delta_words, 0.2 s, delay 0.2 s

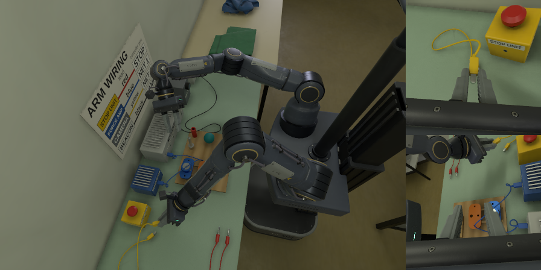R -172 704 466, 15 67 -73, -93 35 13, 33. L -235 882 159, -68 64 -36, -16 35 92, 13. Base. Camera 982, -7 85 52, 100 8 0

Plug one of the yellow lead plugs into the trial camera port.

R right 0 L left 19 up 13 away 25 tipnear 11 cw 23 close 13 B500500500
